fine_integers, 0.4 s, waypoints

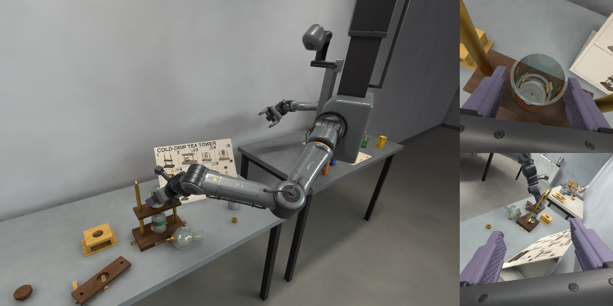R 397 -59 374, 8 99 -9, 76 0 65, 81. L 554 629 186, 76 -11 -64, -15 -99 0, 72. Base. Camera -48 1167 757, 43 -80 -42, -87 -50 5
39732,-5938,37432,-9120,-17868,-16901,8101,55449,62886,18575,27864,-2134,13004,7199,0,0,0

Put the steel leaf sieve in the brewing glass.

39762,-5969,37468,-9119,-17869,-16902,8101,51031,62776,22853,27892,-2037,12968,7199,-5,-6,2
